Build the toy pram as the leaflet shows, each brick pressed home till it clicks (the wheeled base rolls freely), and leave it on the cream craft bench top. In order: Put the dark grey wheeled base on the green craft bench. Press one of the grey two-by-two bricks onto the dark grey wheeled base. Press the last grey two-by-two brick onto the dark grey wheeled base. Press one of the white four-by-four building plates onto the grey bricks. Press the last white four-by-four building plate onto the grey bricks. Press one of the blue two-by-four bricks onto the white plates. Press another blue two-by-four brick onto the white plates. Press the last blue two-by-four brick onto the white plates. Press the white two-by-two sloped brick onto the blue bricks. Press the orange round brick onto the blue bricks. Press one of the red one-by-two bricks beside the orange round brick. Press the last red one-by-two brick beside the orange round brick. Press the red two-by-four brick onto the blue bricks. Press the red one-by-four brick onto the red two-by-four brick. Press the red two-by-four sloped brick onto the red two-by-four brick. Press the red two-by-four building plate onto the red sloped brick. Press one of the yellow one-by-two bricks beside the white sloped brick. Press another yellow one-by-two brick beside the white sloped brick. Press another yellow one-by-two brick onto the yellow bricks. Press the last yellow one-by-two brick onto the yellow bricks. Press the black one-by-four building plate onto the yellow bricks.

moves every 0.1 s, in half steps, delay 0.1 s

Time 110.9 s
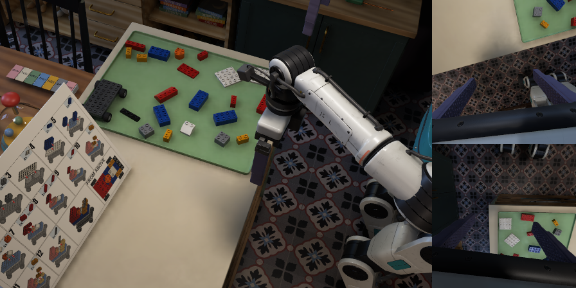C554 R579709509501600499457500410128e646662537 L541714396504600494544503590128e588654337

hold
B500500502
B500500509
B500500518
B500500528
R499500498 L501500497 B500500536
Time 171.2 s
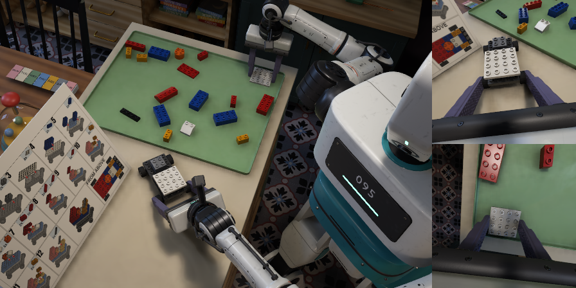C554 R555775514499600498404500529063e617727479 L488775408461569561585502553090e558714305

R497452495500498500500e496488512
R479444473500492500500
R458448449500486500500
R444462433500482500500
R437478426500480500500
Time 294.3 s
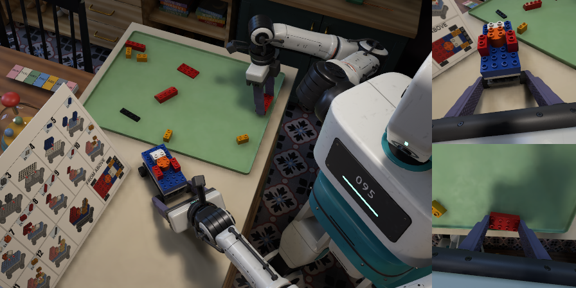C554 R552771480516599493542500591063e614725483 L488775408461569561585501553090e558714305

R428452478506514506500e434480553
R413452468507516508500e416480558
R409454461505516509500e405480552
R415454451502516508500e401480545
R422454444500518507500e398478536
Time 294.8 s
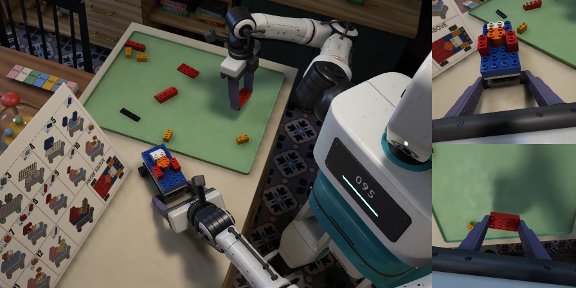C554 R531758472509600497554498584063e595720496 L488775408461569561585501553090e558714305

R430456434499518505500
R436458424498516504500
R443462417497516502500e387476507
R446464414496518500500e387478498
R448468412496518500500e389468490
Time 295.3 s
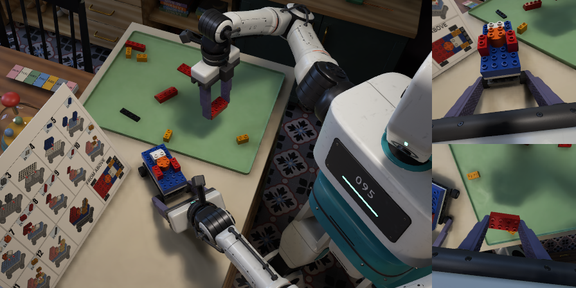C554 R513747452505600495566500575063e565713503 L488775408461569561585501553090e558714305

R448472412496516500500e394464482
R448476410495516499500e398456475
R450478404493518497500e404448469
R451486403493518497500
R454494404493516497500
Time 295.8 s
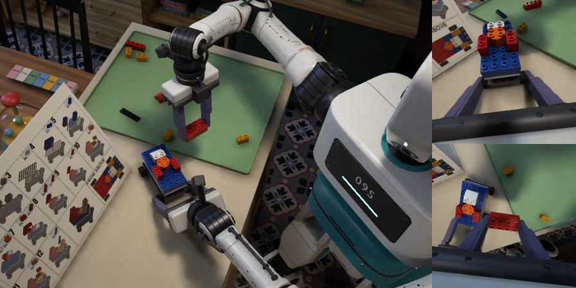C554 R498739427506599491577501563063e535701497 L488775408461569561585501553090e558714305

R457504405492516495500
R455514406492518495500e443430452
R465528426493514497500e458450460
R478542460e483478482
R493544485496502500500
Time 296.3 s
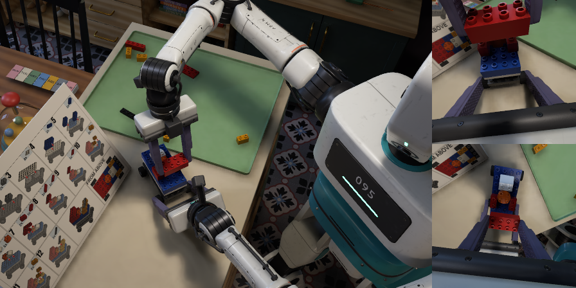C554 R487742406509599487585499553063e517683484 L488775408461569561585501553090e558714305

R496522498
hold
hold
hold
hold
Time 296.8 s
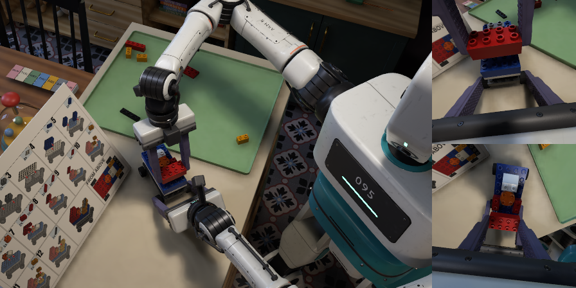C554 R486748404509598485586500552063e517683484 L488775408461569561585501553090e558714305

R501512497
R502524496
R502524496e499492498
R501518497
R500512500
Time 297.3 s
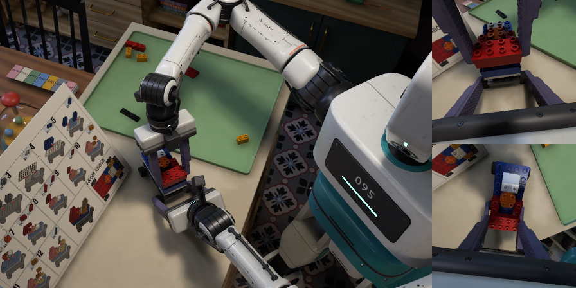C554 R487752403509598485586500552063e516683483 L488775408461569561585501553090e558714305

R501510502
R501506502
R498504501
R498504501
hold
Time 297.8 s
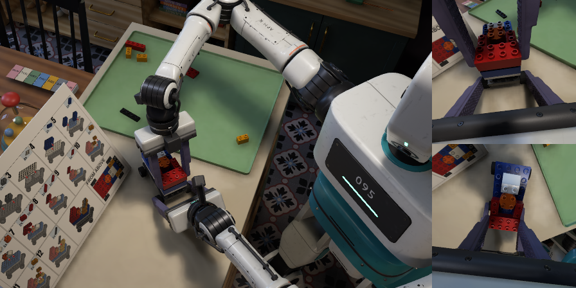C554 R487754403509598485586500552063e516683483 L488775408461569561585501553090e558714305

R498502501
R499504503
R497504499
R496502498
R500504496
R502504496
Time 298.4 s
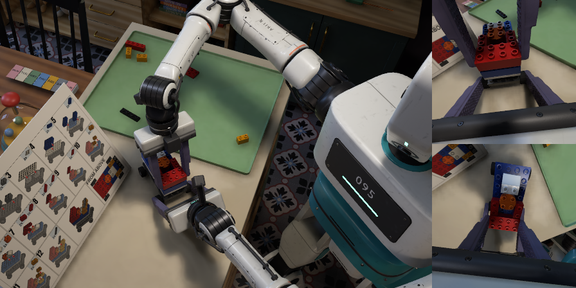C554 R487754404509598485586500552063e516682483 L488775408461569561585501553090e558714305

R503504501
R502506503
R499506505
R498506504
R498506501
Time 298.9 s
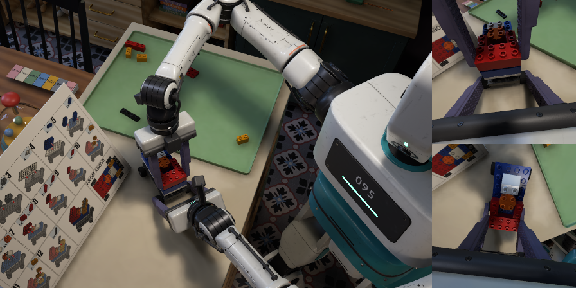C554 R487754404509598485586500552063e516683483 L488775408461569561585502553090e558714305

R500508500
R500512500
R501518502
R501522502
R502526503
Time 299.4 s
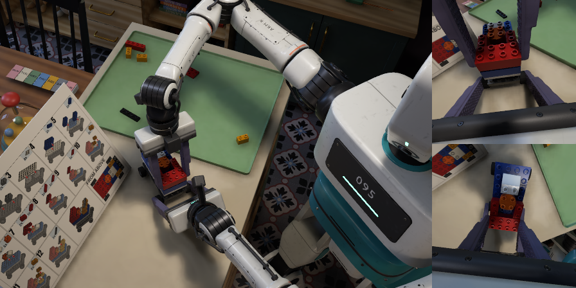C554 R487754404509598485586501552063e516683483 L488775408461569561585501553090e558714305

R502526503
R504526502
hold
R504528502
hold
R502524503
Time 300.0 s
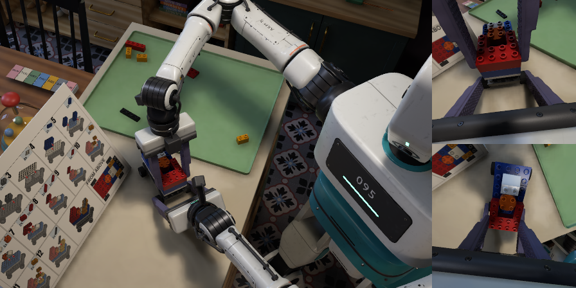C554 R487755403508598485586501552063e516683483 L488775408461569561585501553090e558714305

R502516503
R501508502
R501506502
hold
hold
R500500500500500500500
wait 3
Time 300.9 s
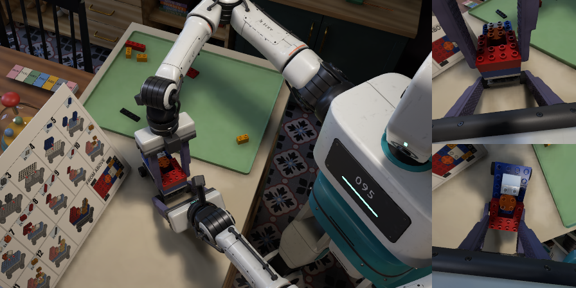C554 R487755404509598484586500552063e516683483 L488775408461569561585501553090e558714305

R500500500500500500514
R500500500500500500509
hold
hold
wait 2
R500492500
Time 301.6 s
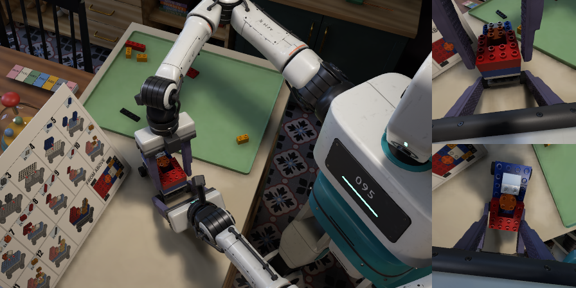C554 R487755404509598484586500552072e516683484 L488775408461569561585501553090e558714305

R499466503
R496448516501498502500
R486452550503492505500
R478470583504488507500
R475492602504486507500
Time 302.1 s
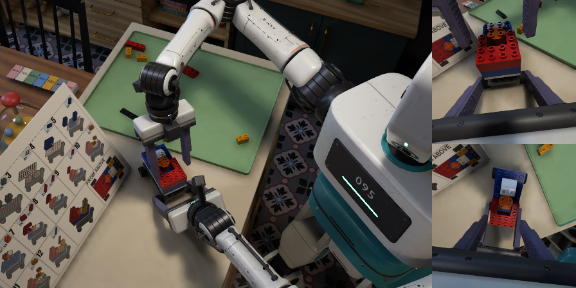C554 R485746409507599486584502554072e519684486 L488775408461569561585501553090e558714305

R473510607507484508500
R474518609507484508500
R474520609508484509500e546566522
R473518611508484509500e541556515
R473518611508484509500e539546511
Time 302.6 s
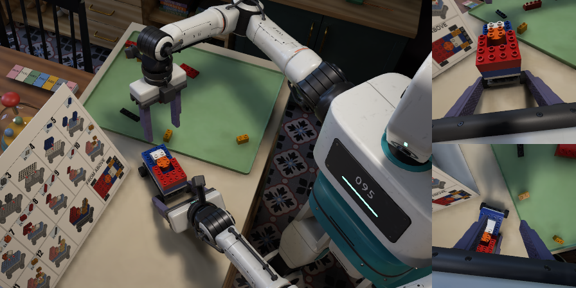C554 R479747437501599490575506566072e532704495 L488775408461569561585501553090e558714305

R472518610508484509500
R475518610509484507500e530524508
R475518610509482507500e529508510
R472520610510482508500e527504510
R475520610510484508500e523506507
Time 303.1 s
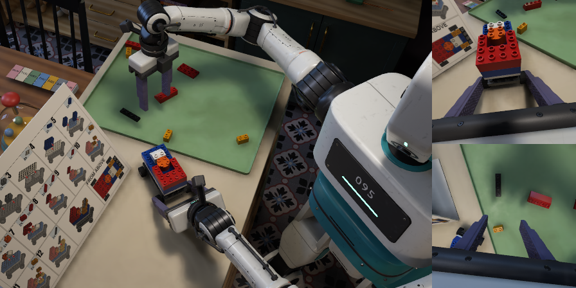C554 R473752466496600494564507577072e541713498 L488775408461569561585501553090e558714305

R473518611508484509500
R469518612510484508500
R466518611510484508500
R468516610510484508500
R471516611510484508500
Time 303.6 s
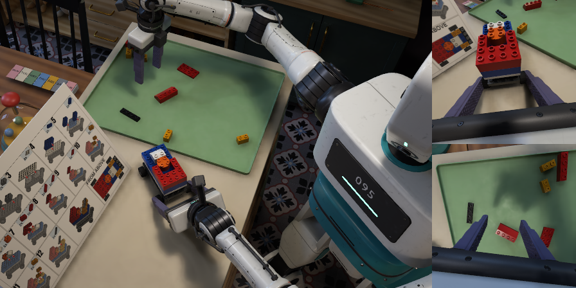C554 R467756493490599499552506585072e544713499 L488775408461569561585501553090e558714305

R470516609512484509500
R470516606512484509500
R471516608511484507500
R473514603511484507500
R476512584510488505500
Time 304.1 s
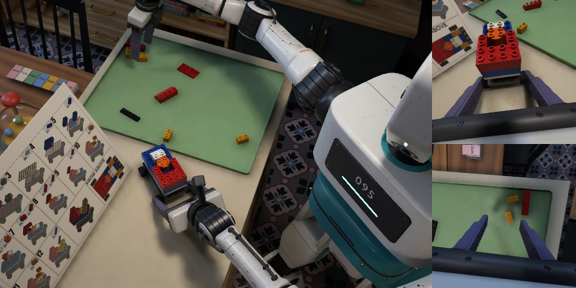C554 R459762524483598504537503593072e538708497 L488775408461569561585501553090e558714305

R481506562508492505500
R488500535
hold
hold
hold
